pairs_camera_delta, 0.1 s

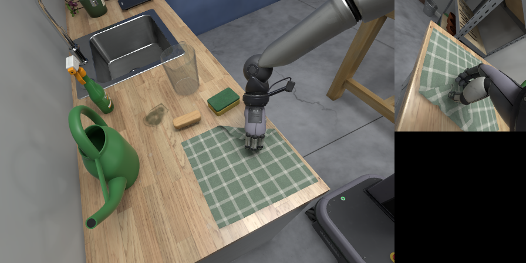R 173 26 588, 18 55 81, -19 83 -52, 25, tips 13 21 105, 18 58 105, 3 58 105, -11 58 102. Camera 543, -18 -55 -82

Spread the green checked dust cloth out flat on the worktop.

position x=-3 y=+16 z=-10 rotation rx=+0.0 ry=+0.0 rz=+0.1 grip=-1 thumb thumb_x=+0 thumb_y=+0 thumb_z=+0 index index_x=+0 index_y=+0 index_z=+0 middle middle_x=+0 middle_y=+0 middle_z=+0 ring ring_x=+0 ring_y=+0 ring_z=+0
